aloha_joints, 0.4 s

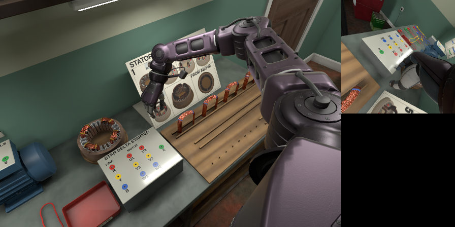R joints 82 72 -102 83 125 -64 -80, 430 -345 156, -7 -6 -100, 20 98 -7, 20, tips 13 17 104, 13 62 106, 6 37 62, -8 34 56, -18 33 50. Torso joints 741. Base. Camera 161 58 674, 32 -59 -74, -90 -43 -4
[1.434, 1.263, -1.785, 1.451, 2.181, -1.112, -1.401, 0.25, 0.013, 0.017, 0.104, 0.013, 0.062, 0.106, 0.006, 0.037, 0.062, -0.008, 0.034, 0.056, -0.018, 0.033, 0.050, 0.741, 0.000, 0.000, 0.000]

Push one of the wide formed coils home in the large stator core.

[1.414, 1.261, -1.765, 1.402, 2.151, -1.279, -1.675, 0.25, 0.013, 0.017, 0.105, 0.013, 0.062, 0.106, 0.006, 0.037, 0.062, -0.009, 0.034, 0.055, -0.018, 0.033, 0.049, 0.741, 0.000, 0.000, 0.000]
